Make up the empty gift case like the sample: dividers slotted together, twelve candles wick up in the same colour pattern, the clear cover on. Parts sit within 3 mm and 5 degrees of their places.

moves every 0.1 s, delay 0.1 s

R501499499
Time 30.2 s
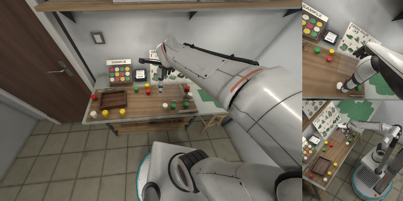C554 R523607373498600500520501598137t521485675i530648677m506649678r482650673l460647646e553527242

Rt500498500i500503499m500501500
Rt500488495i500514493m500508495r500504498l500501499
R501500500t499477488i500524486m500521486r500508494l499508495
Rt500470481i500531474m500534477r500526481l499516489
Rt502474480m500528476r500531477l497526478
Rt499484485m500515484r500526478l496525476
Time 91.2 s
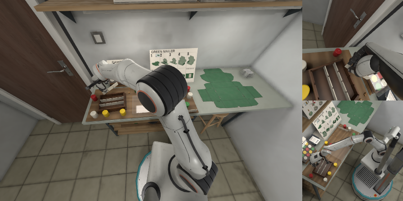C554 R417642383500600504425497567000t521558677i534576678m509577678r486560579l469560572e512544293

R518500485500482500500
R517500485500482500500
R517500485500482501500
R518500484499482501500
R518499484499482501500
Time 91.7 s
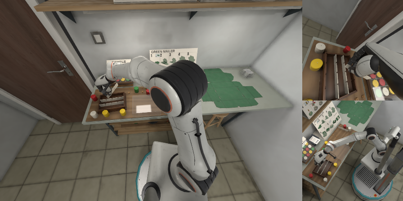C554 R426642374498600506408496538000t521558677i534576678m509577678r486560579l469560572e520539290

R518499484499482500500i498493497r499501500
R518498485500483500500
R517499485500482501500
R518500485499482501500
R517502486499483501500
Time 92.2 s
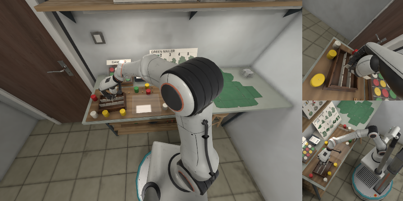C554 R436642366495600507400494505000t521558677i534576678m509577678r485561579l469560572e525536288

R516505487499484500500
R513509490499487500500
R508513494499493500500
R503513497499497500500
R501507499499499499500
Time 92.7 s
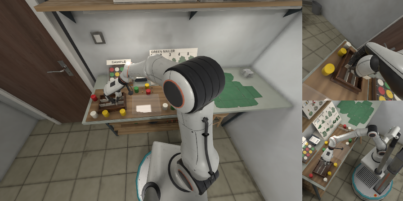C554 R442647361492600506402493484000t521558677i534576678m509577678r485561579l469560572e527536290

R501502499
R501500499499500500500
hold
R501499499
hold
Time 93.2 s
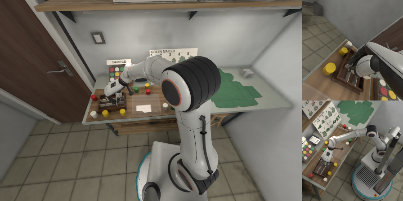C554 R442648361493600505402494483000t521558677i534576678m509577678r485561579l469560572e526537292

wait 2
R501500499500500501500
R502500499500501502500
R503501498500501502500
hold
R502502499500500501500
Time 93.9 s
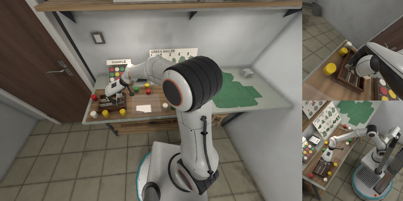C554 R442649361491599505402491484000t521558677i534576678m509577678r485561579l469560572e527537291

R501503499
R501504499
R501503499
R501501498
R501499496
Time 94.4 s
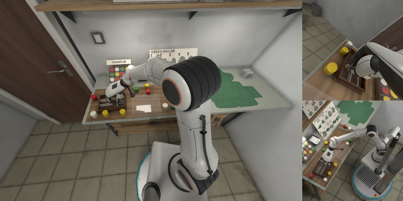C554 R442651361490599505402491484000t521558677i534576678m509577678r485561579l469560572e526537292

R501499498498500500500
R501501500496500499500
R500503502495500499500
R500502501496500499500
R500502501497500499500
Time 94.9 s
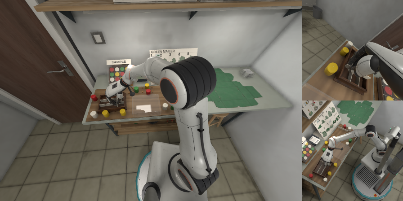C554 R442652361491600499402491485000t521558677i534576678m509577678r485561579l469560572e526539294

R500502501497500500500
hold
R501499499
R501498498
hold
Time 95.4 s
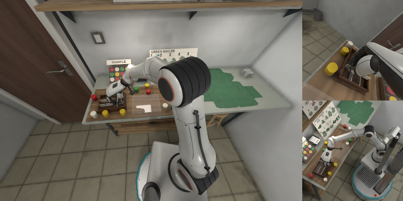C554 R442652361491600496402491485000t521558677i534576678m509577678r485561579l469560572e525540297

hold
R501506499
R501511499
R501512499
R500508500
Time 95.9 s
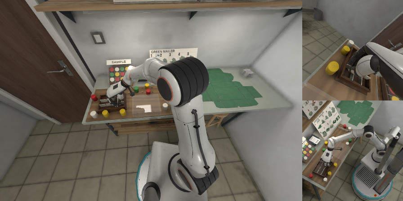C554 R442656361492600496402491485000t521558677i534576678m509577678r485561579l469560572e524541297

R500505499
R501502499
hold
R501499499
hold
